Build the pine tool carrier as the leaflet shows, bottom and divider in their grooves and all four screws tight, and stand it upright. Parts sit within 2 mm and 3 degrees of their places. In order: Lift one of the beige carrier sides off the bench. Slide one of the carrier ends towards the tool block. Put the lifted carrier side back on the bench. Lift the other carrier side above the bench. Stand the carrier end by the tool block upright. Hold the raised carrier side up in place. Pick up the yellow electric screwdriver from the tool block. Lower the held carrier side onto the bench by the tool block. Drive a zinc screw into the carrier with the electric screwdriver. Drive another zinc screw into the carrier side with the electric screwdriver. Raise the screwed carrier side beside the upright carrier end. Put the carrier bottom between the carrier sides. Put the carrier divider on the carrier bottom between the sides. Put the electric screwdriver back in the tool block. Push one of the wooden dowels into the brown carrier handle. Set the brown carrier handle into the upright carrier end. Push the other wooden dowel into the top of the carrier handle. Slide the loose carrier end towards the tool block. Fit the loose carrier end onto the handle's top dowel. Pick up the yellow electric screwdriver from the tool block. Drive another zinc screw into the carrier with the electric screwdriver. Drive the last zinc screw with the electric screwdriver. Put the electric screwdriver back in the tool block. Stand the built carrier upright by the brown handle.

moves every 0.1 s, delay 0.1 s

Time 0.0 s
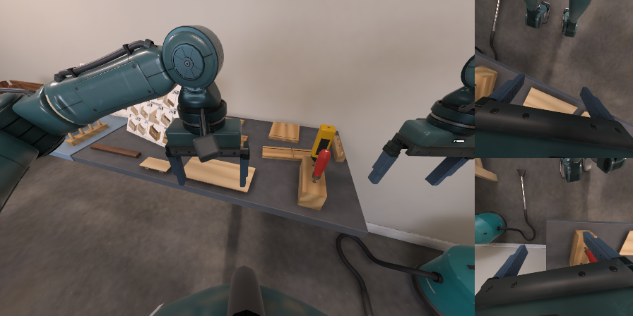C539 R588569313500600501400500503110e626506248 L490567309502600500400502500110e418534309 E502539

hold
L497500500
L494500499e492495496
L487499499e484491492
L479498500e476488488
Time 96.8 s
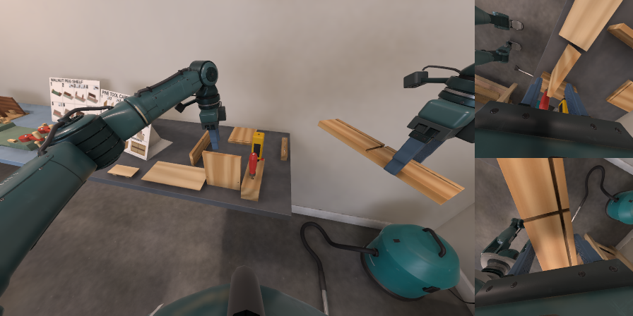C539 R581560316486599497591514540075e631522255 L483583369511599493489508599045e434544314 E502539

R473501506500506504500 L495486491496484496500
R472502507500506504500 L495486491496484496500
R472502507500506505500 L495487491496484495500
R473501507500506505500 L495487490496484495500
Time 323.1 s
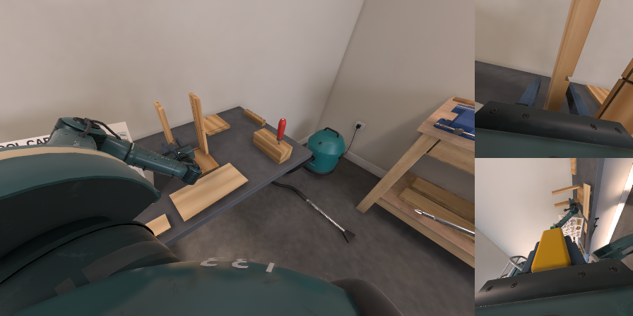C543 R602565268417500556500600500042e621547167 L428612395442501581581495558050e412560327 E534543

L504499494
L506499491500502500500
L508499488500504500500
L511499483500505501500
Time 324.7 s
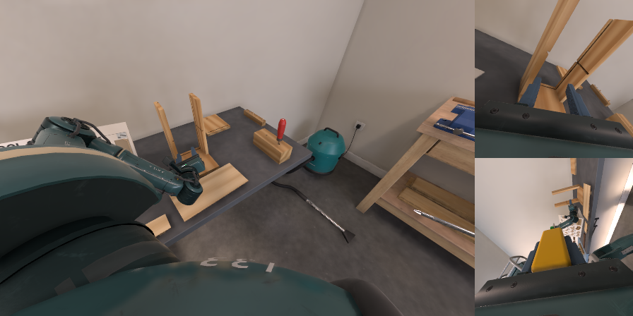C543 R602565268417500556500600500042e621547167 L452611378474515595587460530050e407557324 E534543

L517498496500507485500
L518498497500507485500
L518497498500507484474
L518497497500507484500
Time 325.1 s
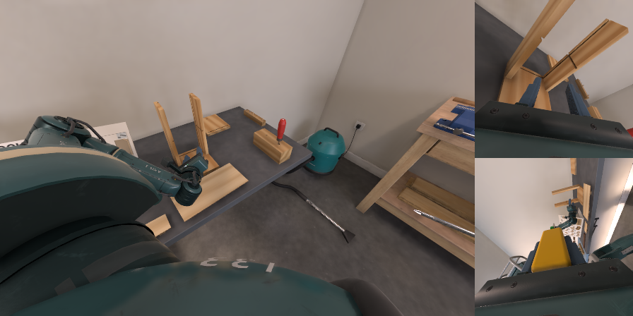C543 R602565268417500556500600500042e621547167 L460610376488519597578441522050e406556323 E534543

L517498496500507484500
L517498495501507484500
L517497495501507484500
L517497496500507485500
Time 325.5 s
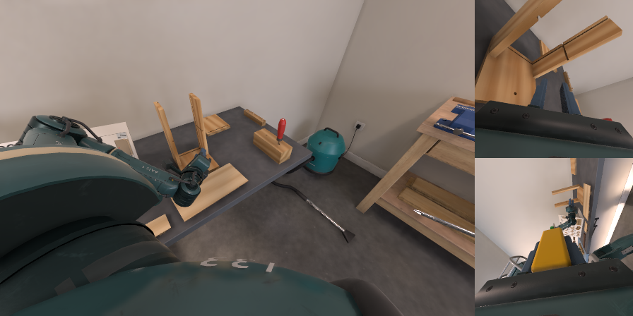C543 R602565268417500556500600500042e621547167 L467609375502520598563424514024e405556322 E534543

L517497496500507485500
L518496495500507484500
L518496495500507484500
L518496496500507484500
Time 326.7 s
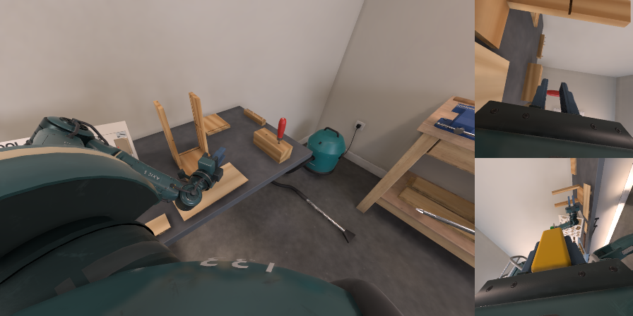C543 R602564268417500556500600500042e621547167 L489604370540504592503400503024e408558324 E534543

L504499498500502496500
hold
L501500500
L500500500500500500500
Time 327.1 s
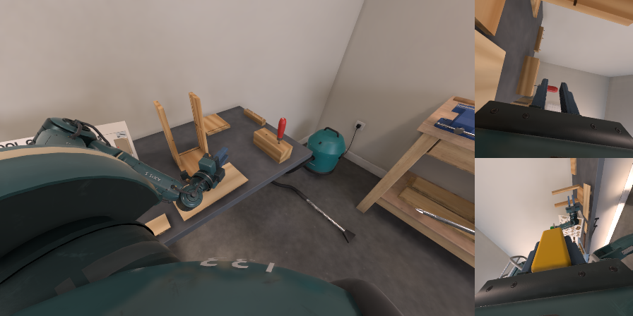C543 R602564268417500556500600500042e621547167 L491603369542502591498400503024e408558325 E534543

hold
hold
B500498503
B501495508
B501491514
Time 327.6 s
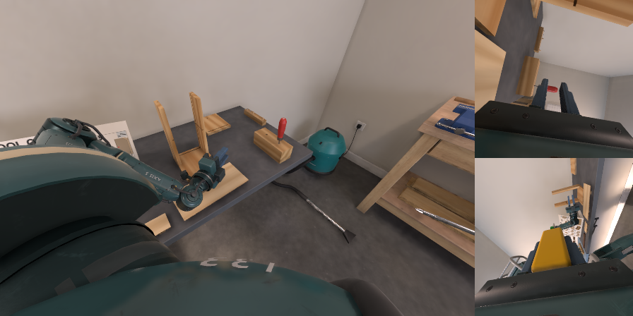C543 R602564268417500556500600500042e621547167 L491603369542502591498400503024e408558324 E534543

B502488519
B502484524
B503480529
B503477534
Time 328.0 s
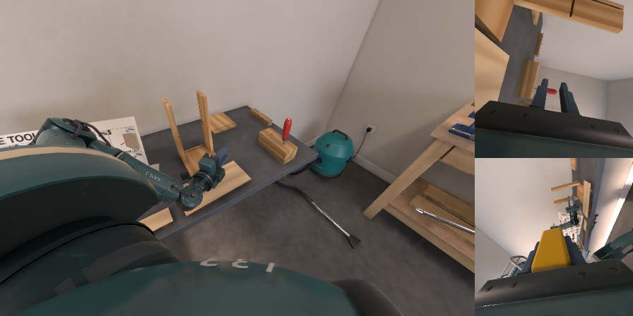C543 R602564267417500556500600500042e621547167 L491604369542502591498400503024e408558324 E534543

B503475539
B504472543
B505469546
B505467549
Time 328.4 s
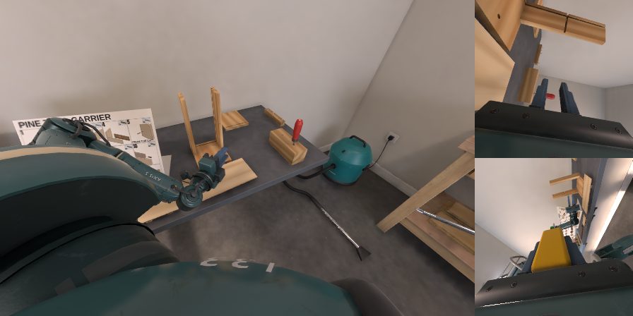C543 R602564268417500556500600500042e621547167 L491603369542502591498400503024e408558324 E534543

B505465552
B506464555
B506463556
B506462558
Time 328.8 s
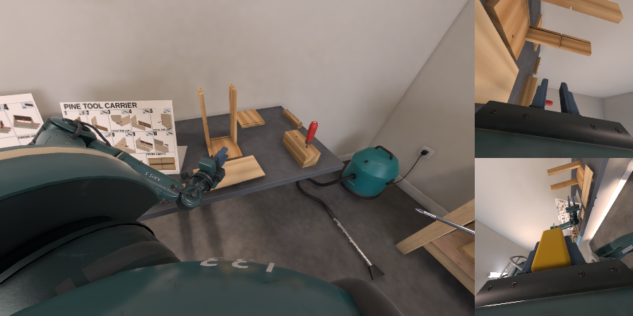C543 R602564268417500556500600500042e621547167 L491603369542502591498400503024e408558324 E534543

B506461559
R500499500 B506461559
B506461558
B506462557
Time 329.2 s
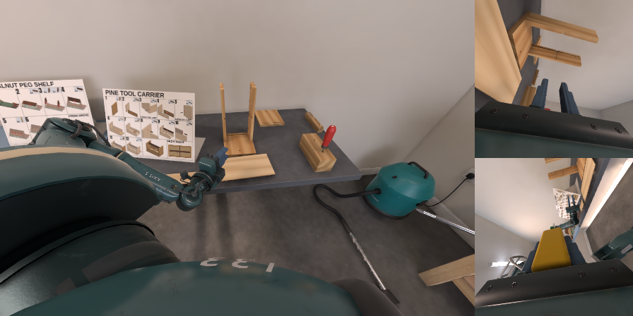C543 R602564268417500556500600500042e621547167 L491603369542502591498400503024e408558325 E534543

B506463556
B506464555
B506466553
B505468549
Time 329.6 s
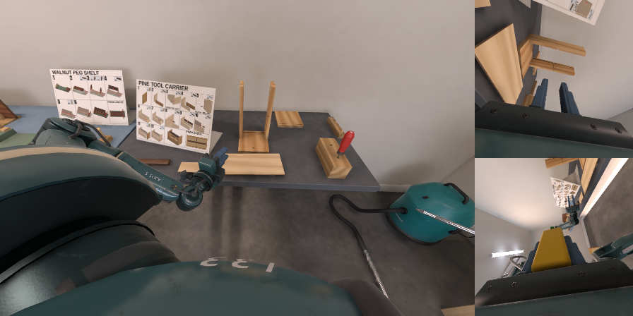C543 R602564268417500556500600500042e621547167 L491603369542502591498400503024e408558325 E534543

B504470545
B504472542
B504474538
B503478533
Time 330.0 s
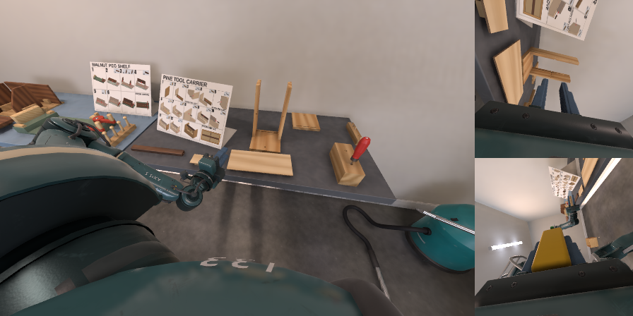C543 R602564268417500556500600500042e621547167 L491603369542502591498400503024e408558325 E534543

B502481528
B502485523
B502488518
B501492513
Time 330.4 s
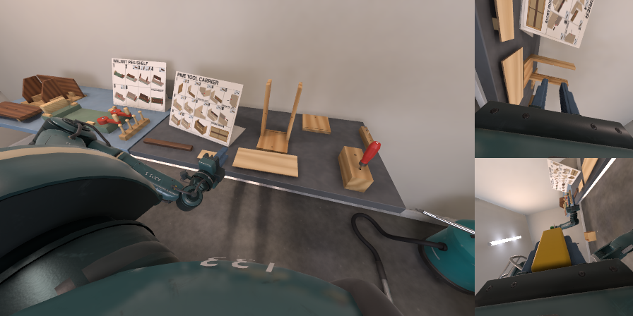C543 R602564268417500556500600500042e621547167 L491603369542502591498400503024e408558325 E534543

B500495507
hold
hold
hold
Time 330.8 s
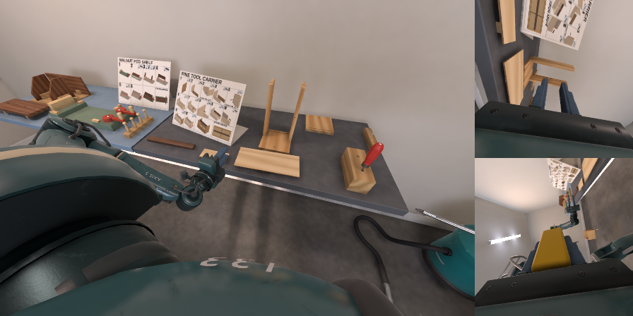C543 R602564268417500556500600500042e621547167 L491603369542502591498400503024e408558325 E534543

E499499
E488488
E472472
E462462
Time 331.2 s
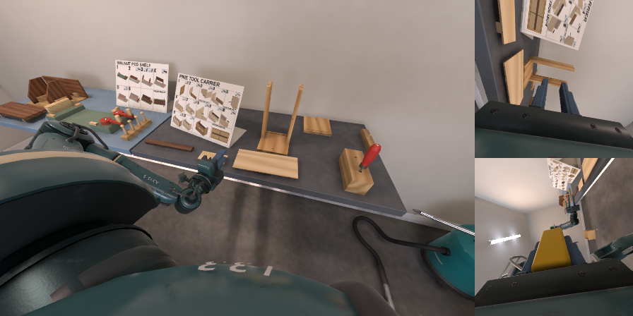C541 R601565271415500552500600500042e624547172 L485604368538502592498400503024e404559320 E532541

E469468
hold
hold
hold
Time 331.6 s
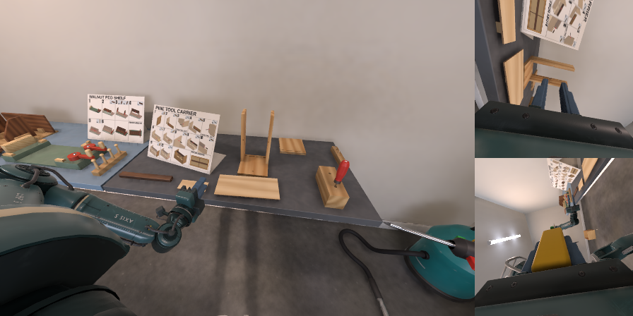C534 R596567281410500543500600500042e629550184 L471606365528502596498400503024e395561309 E526534

hold
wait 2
L501503500500500500486
L501507501500499500500
L502513501500498500500
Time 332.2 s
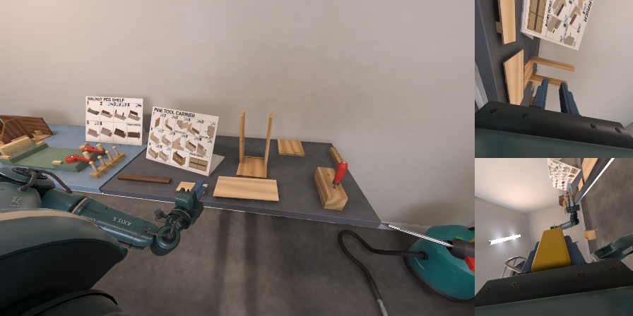C534 R596567281410500543500600500042e629550185 L471607365528502596498400503014e396562309 E526534

L503518501500497500500
L505526502500497500500
L506532503500496500500
L507535504500496500500
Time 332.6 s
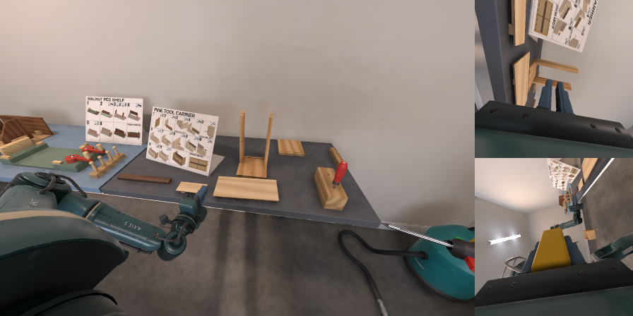C534 R596567281410500543500600500042e629550184 L472617366524502597498400502010e402570312 E526534

L507536504500495500500
L506532505500496500500e524522507
L506528506500497500500
L506521508500498500500
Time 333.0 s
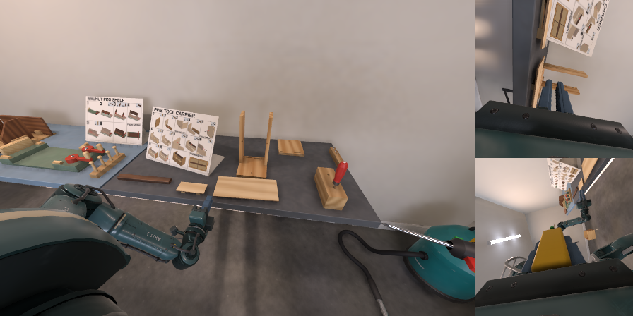C534 R596567281410500543500600500042e629550184 L475631368518501598497400502010e412580315 E526534

L504516507
L503511507499499500500
L502507506
L502504505
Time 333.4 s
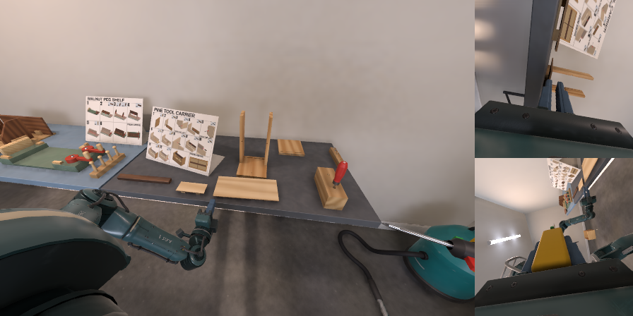C534 R596567281410500543500600500042e629550184 L477637371516501599497400502010e416584315 E526534

L501502503
hold
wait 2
L500500501
L500500503
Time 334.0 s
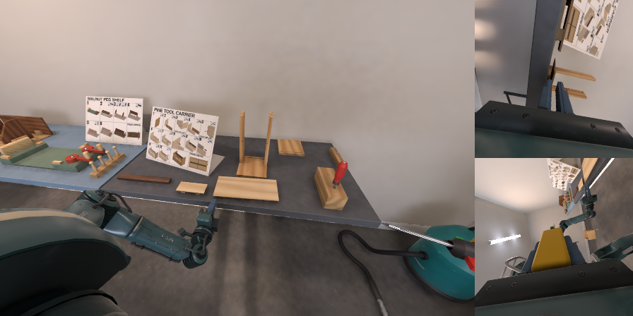C534 R596567281410500543500600500042e629550184 L477638372516502599497400502010e417584316 E526534

L501499505
L501499506
L501500506
L501500506
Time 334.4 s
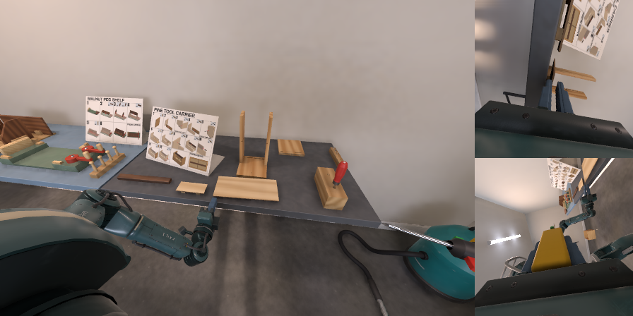C534 R596567281410500543500600500042e629550184 L478638374516502599497400502010e417584316 E526534

L501500506
L501500506
L501500505
L501500505
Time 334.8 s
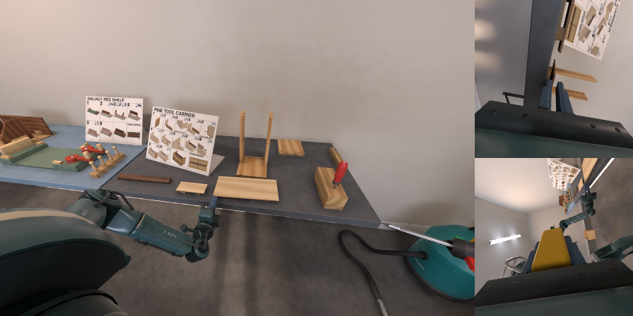C534 R596567281410500543500600500042e629550184 L478638377516502599497400502010e418584316 E526534

L501500506
L501500505
L500500503
L500500503
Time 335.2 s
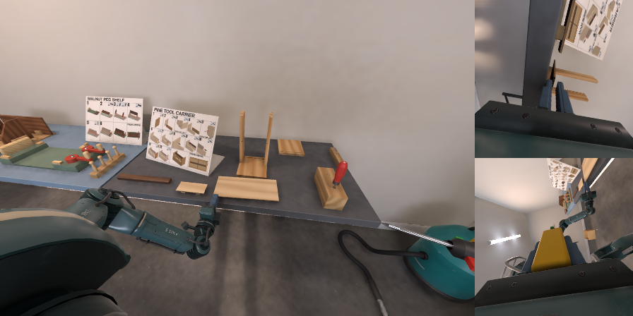C534 R596567281410500543500600500042e629550184 L479638379516502599497400502010e418584317 E526534

L500500503
L500500503
L500500503
L500500503
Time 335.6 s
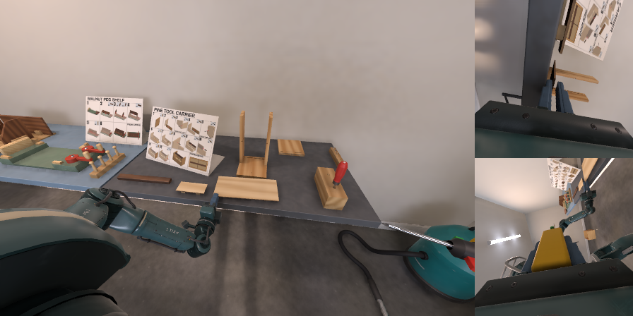C534 R596567281410500543500600500042e629550184 L479638380516502599497400502010e419584317 E526534

L500500503
L500500502
L500500500
hold
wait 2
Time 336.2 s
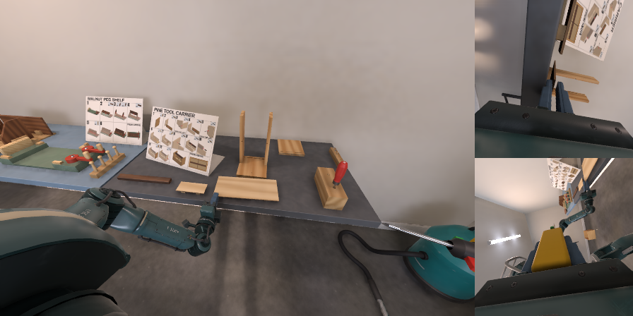C534 R596567281410500543500600500042e629550184 L479638381516502599497400502009e419584317 E526534

hold
hold
L500500500500500500491
hold
L500501500
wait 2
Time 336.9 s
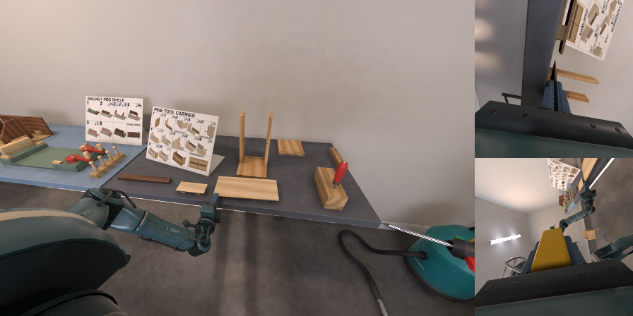C534 R596567281410500543500600500042e629550184 L479638381516502599497400502003e419584317 E526534

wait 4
L500499498
L499499497
L499499495
L499499494
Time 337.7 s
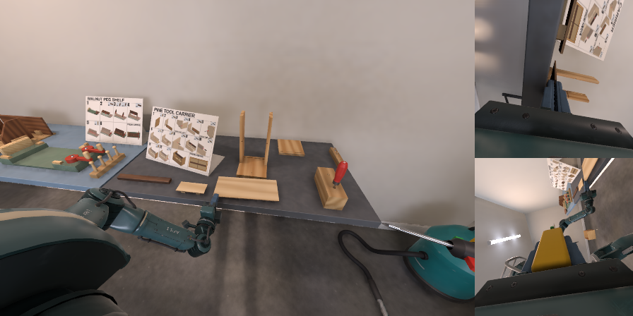C534 R596567281410500543500600500042e629550184 L478638380516502599497400502003e418584317 E526534

L499500493
L499500492
L499500493
L499500494
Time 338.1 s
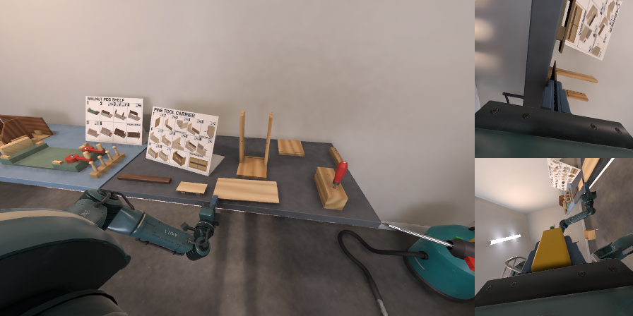C534 R596567281410500543500600500042e629550184 L478638377516502599497400502003e417584316 E526534

L499500495
L499500496
hold
L500500499
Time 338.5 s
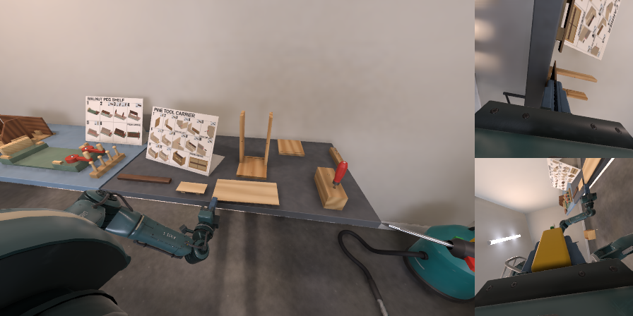C534 R596567281410500543500600500042e629550184 L478638375516502599497400502003e417584316 E526534

hold
hold
L500500500500500500514
L500500500500500500506
hold
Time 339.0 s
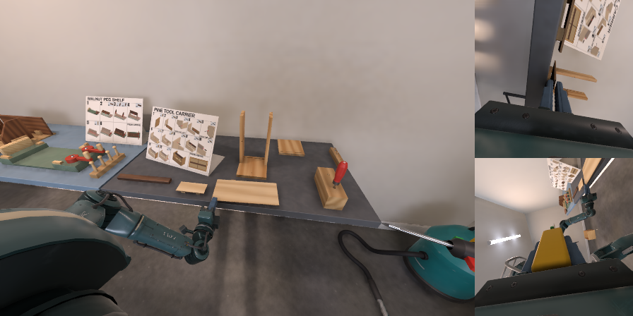C534 R596567281410500543500600500042e629550185 L478638375516502599497400502008e417584316 E526534

hold
L500500500
hold
L500500501500502500500
L501500504500505500500
L502500507500507500500
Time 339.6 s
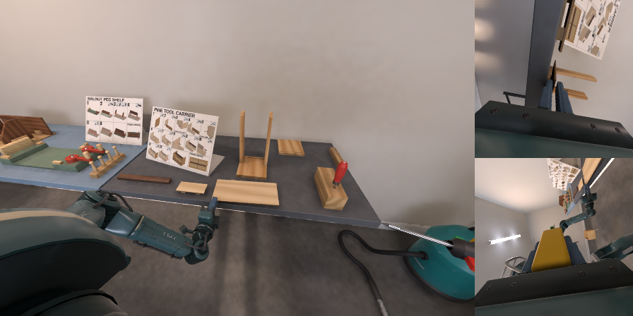C534 R596567281410500543500600500042e629550184 L478638375518502598497400502008e416583316 E526534

L502500508500508500500
L502500508500508500500
L502500508500508500500
L502500506500506500500
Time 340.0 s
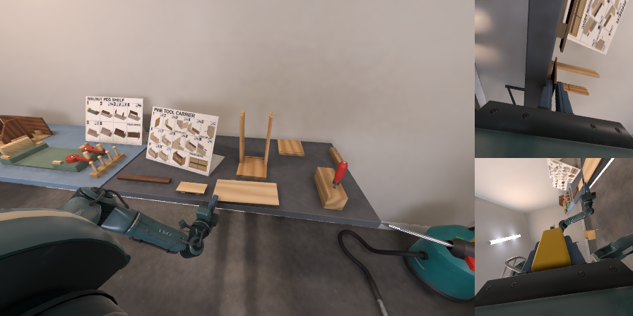C534 R596567281410500543500600500042e629550184 L479638379529502596498400502008e415581316 E526534

L501500503500503500500
hold
hold
L500500500500500500492
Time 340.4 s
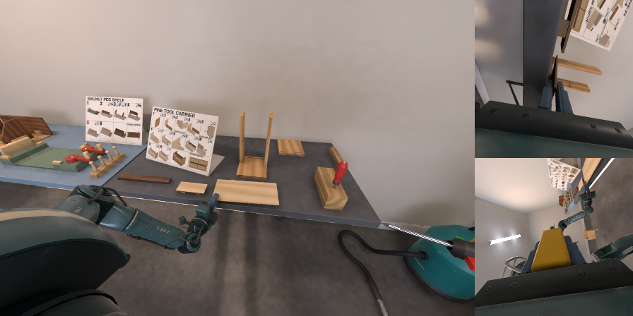C534 R596567281410500543500600500042e629550184 L480638380533502594498400502008e414581316 E526534

hold
hold
hold
hold
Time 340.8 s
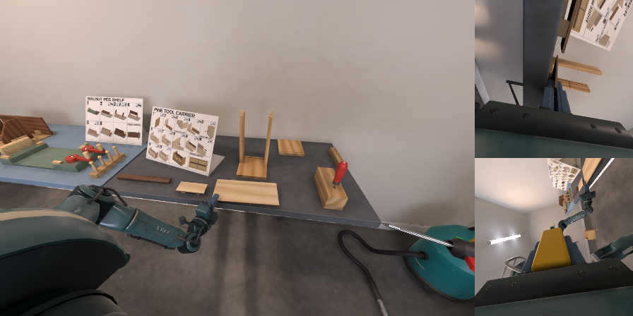C534 R596567281410500543500600500042e629550184 L480638380533502594498400502004e414581316 E526534

hold
L500497499
L499494498
L499489497
L501483496501501500500
L503475496503502501500
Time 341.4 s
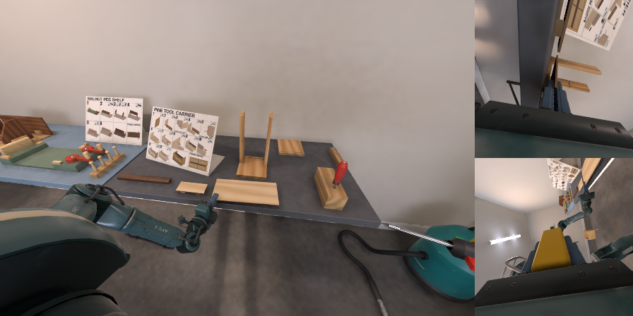C534 R596567281410500543500600500042e629550184 L480635379533502594499400503004e412578316 E526534

L505468495504503501500e490484502
L509463495506505503500
L513460495508507505500
L517457494510509506500
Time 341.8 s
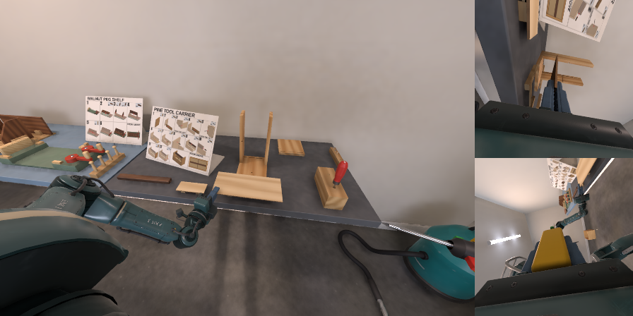C534 R596567281410500543500600500042e629550184 L483621377539498592504400496004e407570316 E526534

L518454494511510507500
L518453494512510507500
L518453494512510507500e491480498
L518454494511510507500
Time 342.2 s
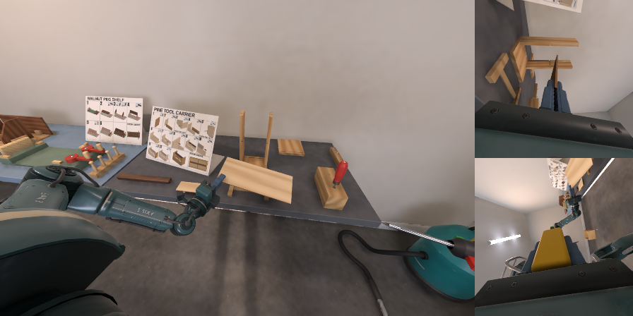C534 R596567281410500543500600500042e629549184 L491601374553489584513403479004e402562315 E526534

L517455493511510507500
L516458492511510507500
L515459492511509507500
L513464494509508506500
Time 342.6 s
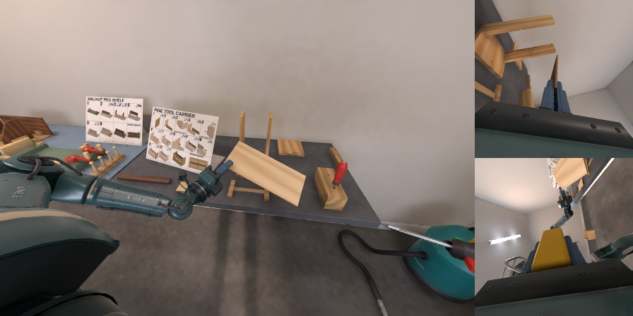C534 R596568281410500543500600500042e629550185 L498583371566484573520410462004e397556312 E526534

L510470495508507504500
L507480497505505502500
L504488498503503501500
L502494499
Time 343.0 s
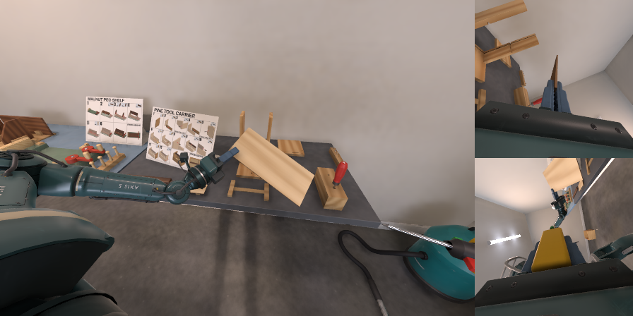C534 R596568281410500543500600500042e629550185 L502572369574482565522415452004e396553311 E526534

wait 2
L500500500
hold
L501500501
L503500504501500500500
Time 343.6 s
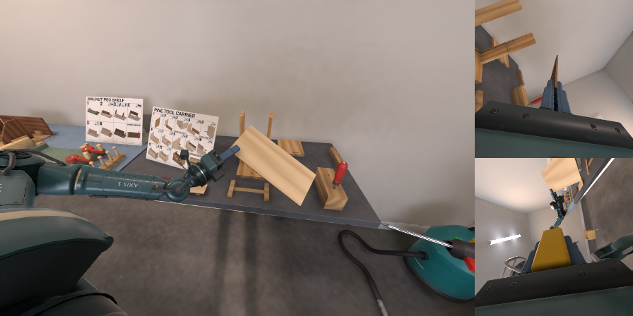C534 R596568281410500543500600500042e629550185 L503571369574482565522416451004e396553311 E526534

L506499509501500502500
L510498515502501503500
L513497520503501504500
L517495523503502506500
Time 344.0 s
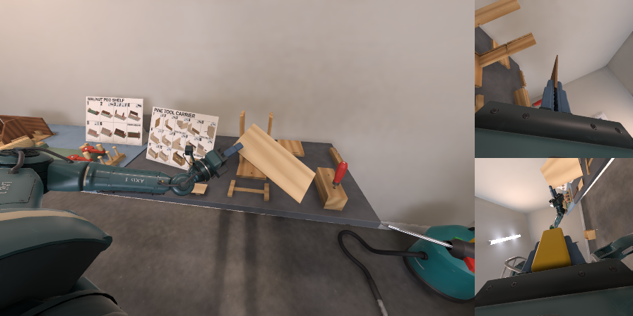C534 R596568281410500543500600500042e629550184 L507571375576483563526419448004e399554315 E526534

L520492526504502508500
L521487527505503509500
L520485524505504508500e514505511
L517485519505504507500e511511507
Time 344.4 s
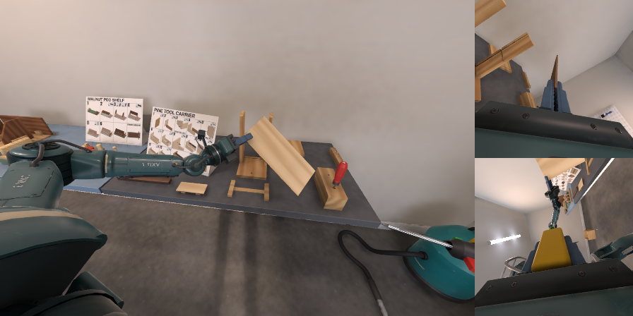C534 R596567281410500543500600500042e629550184 L516566386581490558533426441004e406554320 E526534

L514487513504503506500e510513505
L512486510504503505500e509513504
L511487509503503505500e510515503
L511486508503503505500e511513504
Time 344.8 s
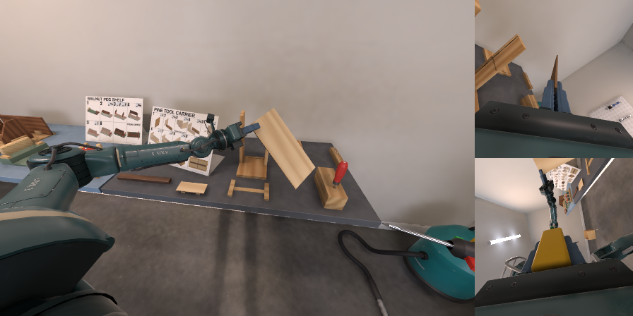C534 R596567281410500543500600500042e629550184 L522560392584495554537433435004e410560322 E526534

L511484507504504505500
L514482506505506505500
L516476506506507506500e514483512
L517475504507507508500
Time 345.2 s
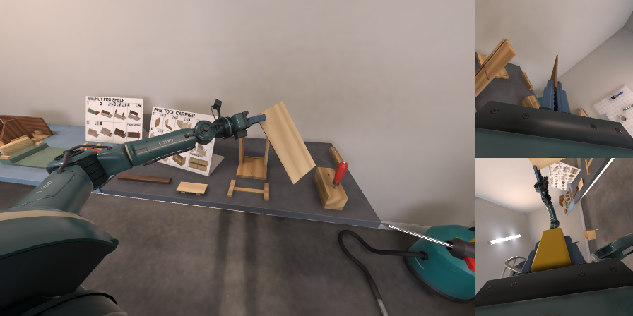C534 R596567281410500543500600500042e629550184 L528554394588499547537440429004e416560325 E526534

L518467503509509509500
L518464500510511510500e517466511
L518466496510513510500
L519458491512515510500e522465508
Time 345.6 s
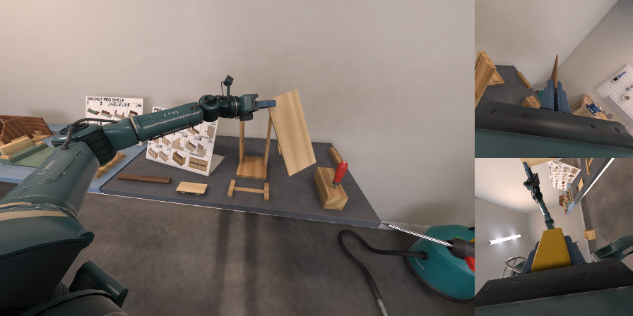C534 R596568281410500543500600500042e629550184 L536540394595507532532457415004e423545331 E526534

L518454485514516510500
L515451481514517508500e522466503
L511454478512517507500
L507457477511516505500e519473500
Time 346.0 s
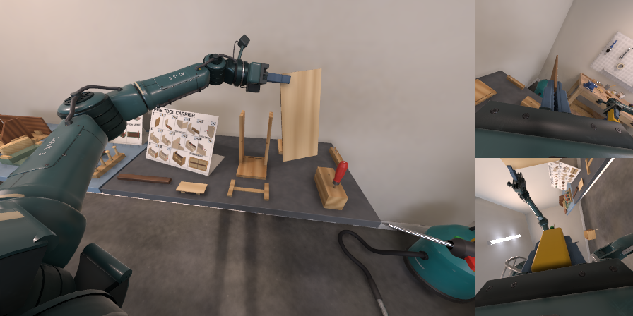C534 R596567281410500543500600500042e629550184 L543519386598517509513478403004e433530333 E526534

L505461476510514504500
L503466477509513502500
L502471479508512501500e515482498
L500475482506511501500
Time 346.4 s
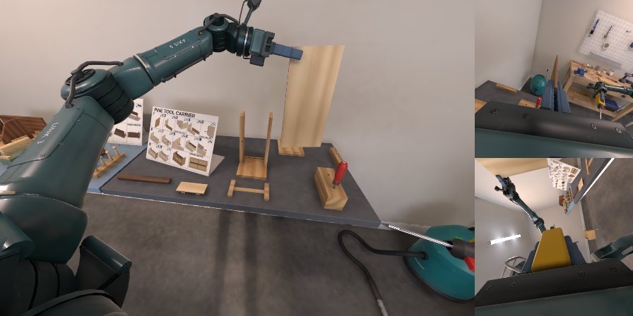C534 R596567281410500543500600500042e629550184 L544505376597521492494492401004e439521332 E526534

L499479484505508501500
L499484488503506500500
L500490492502505500500
L500495497
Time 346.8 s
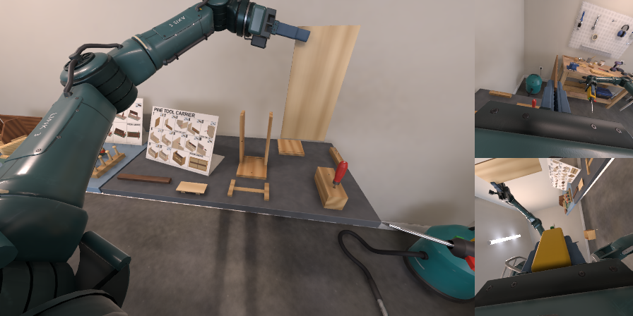C534 R596567281410500543500600500042e629550184 L544498371596524483484497401004e443517331 E526534

L500498499
hold
L499500500500500500500
hold
